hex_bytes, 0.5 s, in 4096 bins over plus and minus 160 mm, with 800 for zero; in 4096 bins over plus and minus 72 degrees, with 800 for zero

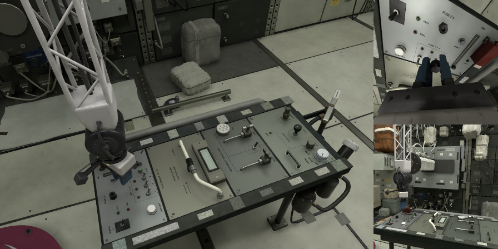R -214 647 428, 0 100 0, -81 0 59, 18. Camera 735, -3 72 69, 100 5 0

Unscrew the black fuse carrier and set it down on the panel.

6366F77F27F980292BFFF
